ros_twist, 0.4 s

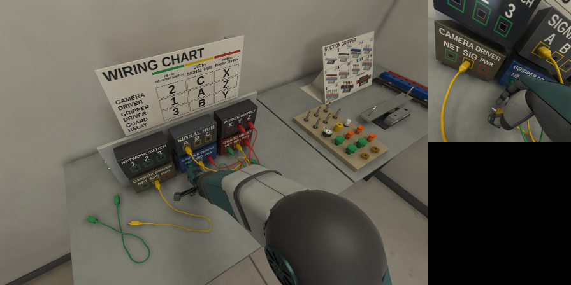R 140 578 25, -19 9 -98, 43 90 0, 14, tips 15 27 124, 15 67 125, 7 43 74. Base. Head 53 49. Camera -13 235 698, 40 52 -75, 79 -61 0

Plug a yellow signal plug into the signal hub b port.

twist: {linear: {x: 0.019, y: -0.008, z: -0.015}, angular: {x: -0.01, y: -0.03, z: 0.00}}
gripper: {position: 0.013}
thumb: {thumb_x: 0.000, thumb_y: 0.000, thumb_z: 0.000}
index: {index_x: 0.000, index_y: 0.000, index_z: 0.000}
middle: {middle_x: -0.002, middle_y: -0.001, middle_z: 0.003}
cmd_vel: {linear: {x: 0.000, y: 0.000}, angular: {z: 0.000}}
head: {pan: 0.00, tilt: 0.00}
